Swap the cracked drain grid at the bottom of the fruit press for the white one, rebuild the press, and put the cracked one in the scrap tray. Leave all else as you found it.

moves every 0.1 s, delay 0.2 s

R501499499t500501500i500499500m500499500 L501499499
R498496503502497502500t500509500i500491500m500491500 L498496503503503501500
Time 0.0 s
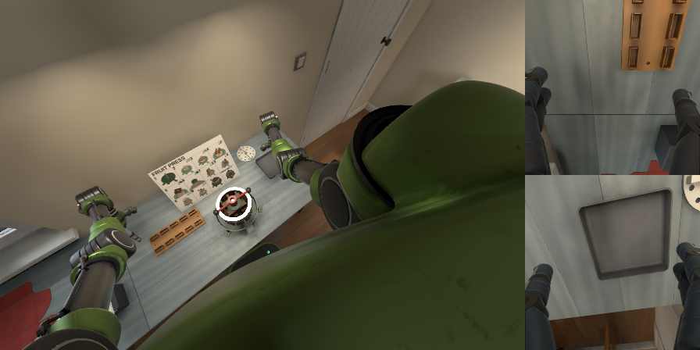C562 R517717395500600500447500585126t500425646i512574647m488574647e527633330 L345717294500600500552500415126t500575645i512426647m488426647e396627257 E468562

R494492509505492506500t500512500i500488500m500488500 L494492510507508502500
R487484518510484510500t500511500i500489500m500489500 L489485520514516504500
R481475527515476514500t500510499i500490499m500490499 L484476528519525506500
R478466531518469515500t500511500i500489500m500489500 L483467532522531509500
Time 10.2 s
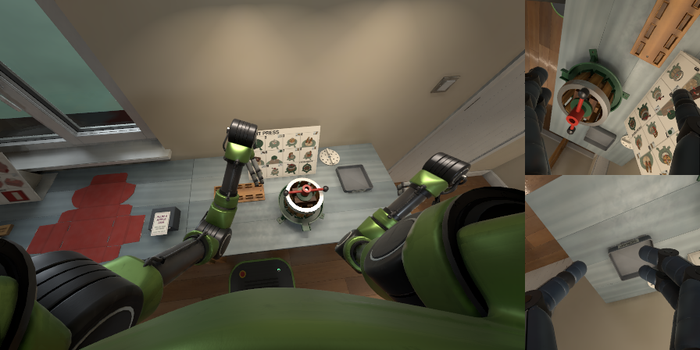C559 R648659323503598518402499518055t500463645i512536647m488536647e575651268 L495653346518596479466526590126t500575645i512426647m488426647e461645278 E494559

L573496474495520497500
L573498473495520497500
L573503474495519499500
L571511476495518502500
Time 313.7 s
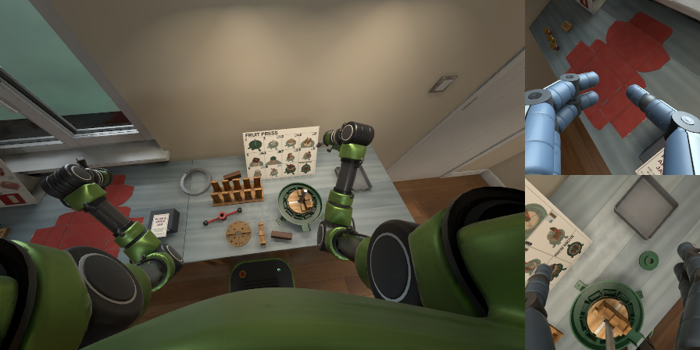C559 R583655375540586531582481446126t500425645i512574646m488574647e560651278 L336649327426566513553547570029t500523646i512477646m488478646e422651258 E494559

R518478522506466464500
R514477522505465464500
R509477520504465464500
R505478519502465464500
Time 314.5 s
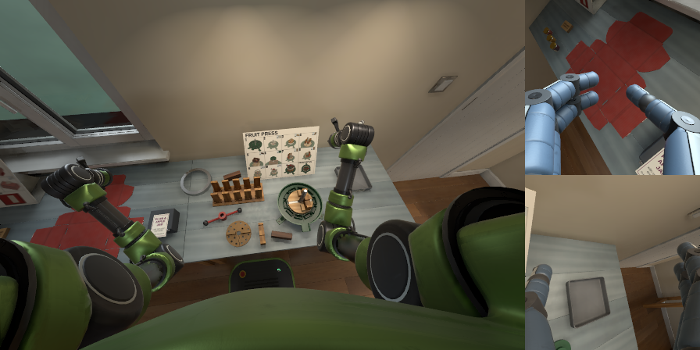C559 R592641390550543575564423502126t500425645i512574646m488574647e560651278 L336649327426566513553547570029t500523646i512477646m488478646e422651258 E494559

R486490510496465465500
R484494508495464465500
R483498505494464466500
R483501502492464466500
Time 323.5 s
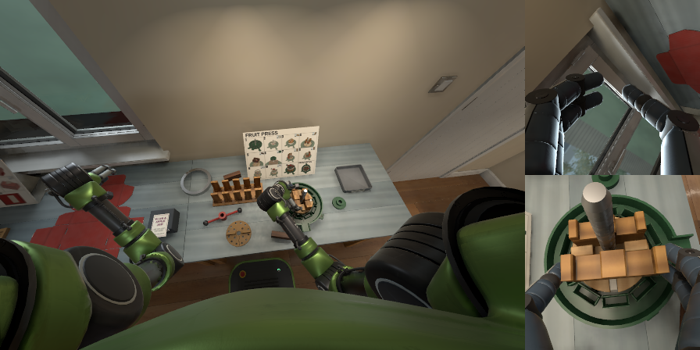C559 R542700337564577506510499400098t500444645i512558647m488559647e557656245 L347649338483568572432545442019t500519646i512482647m488483646e422651259 E494559

L502501497
hold
hold
hold
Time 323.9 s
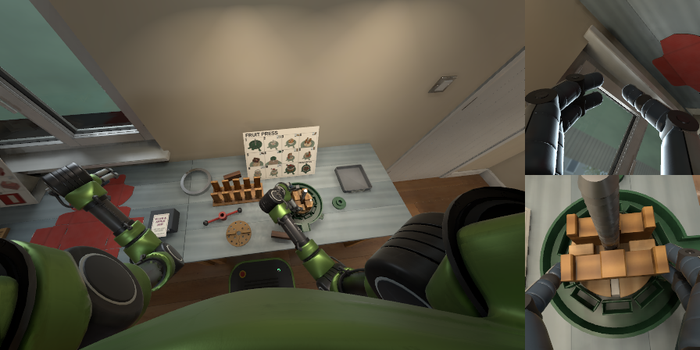C559 R542703337564577508512500401098t500444645i512558647m488559647e557656244 L348650336485572568428539443019t500519646i512482647m488483646e422651259 E494559

R501501500500500501500
R502502501500501503500
R502503501500501504500
R502504500
R501504499
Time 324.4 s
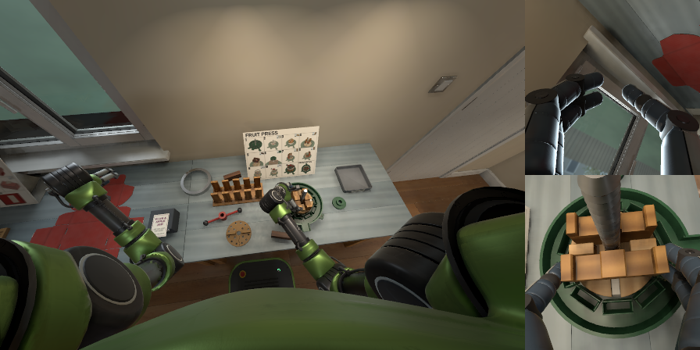C559 R542703337562578507511500401098t500444645i512558647m488559647e557656244 L348651336485572568428539443019t500519646i512482647m488483646e422651259 E494559

R501505499
R501505499
R501505499
R501504499500500500500
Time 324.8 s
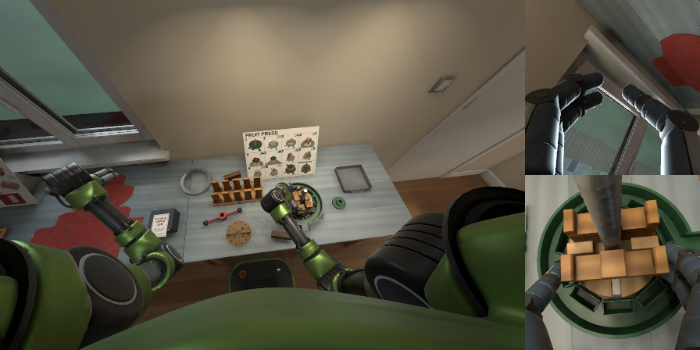C559 R542705337561579507511500401098t500444645i512558647m488559647e557656244 L348650336485571568428539443019t500519646i512482647m488483646e422651259 E494559

hold
hold
hold
hold
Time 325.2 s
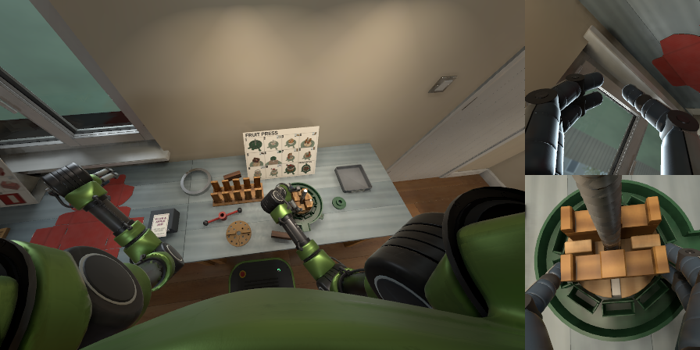C559 R542706337561579507511500401098t500444645i512558647m488559647e557656244 L348650336485571568428539443019t500519646i512482647m488483646e422651259 E494559

hold
R502501499
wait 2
R502500499500500500500t500522500i500480501m500482501 L503502495495505502500
Rt500507501i500493501m500494501 L504506490490510504500
Rt500499500i500501500m500501500 L505508485485515505500
Rt500498500i500502500m500502500 L505509483483516506500
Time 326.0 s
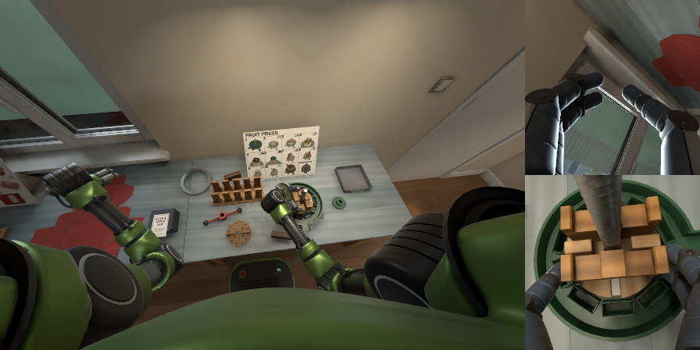C559 R543706337561579507511500401099t500443645i512559647m488559647e557656244 L348651335487574566425536445019t500519646i512482647m488483646e422651259 E494559

R502499499t500497500i500503500m500503500 L505508481483517506500
R502496499t500497500i500504500m500504500 L505508481483517505500
R501485499t500487500i500511500m500510500 L504508479482516505500
R501474499i500508500m500508500 L503507478482516505500
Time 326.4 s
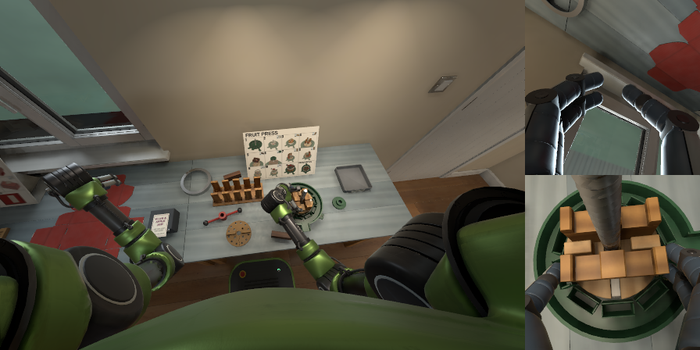C559 R543706337561579507511500401106t500440645i512562647m488562647e557656244 L350655330493584554414522454019t500519646i512482647m488483646e422651259 E494559

R501464499500501500500t500492500 L502506477482516505500
R501463499500502500500 L501504478483516504500
R501471500 L501502483487511503500
R501483500500502500500
